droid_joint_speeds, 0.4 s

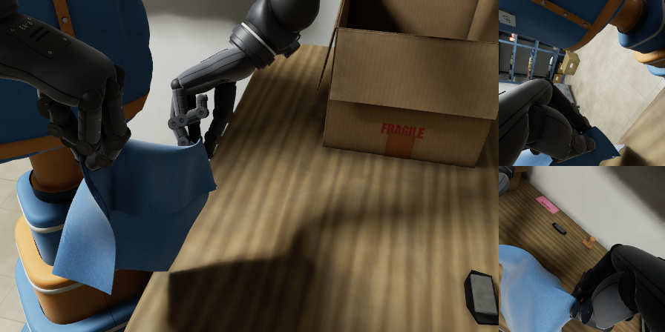R joints 92 28 -79 106 -107 68 -148, 485 -6 282, 0 0 -100, 67 74 0, 0, tips 16 36 124, 24 51 125, 6 51 124, -14 42 56. L joints 120 51 -142 120 -26 29 46, 385 149 165, 41 -37 -83, 68 73 1, 0, tips 17 -36 125, 24 -53 126, 6 -51 125, -14 -43 56. Torso joints 459. Camera 878 -73 560, -66 41 -63, 52 85 0

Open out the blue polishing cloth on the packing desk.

[-0.14, 0.07, -0.10, 0.21, -0.26, -0.06, 0.23, 1.00, 0.000, 0.000, 0.000, 0.000, 0.000, 0.000, 0.000, 0.000, 0.000, 0.000, 0.000, 0.000, 0.25, -0.13, 0.04, 0.21, -0.41, 0.38, 1.05, 1.00, 0.000, 0.000, 0.000, 0.000, 0.000, 0.000, 0.000, 0.000, 0.000, 0.000, 0.000, 0.000, -0.002]
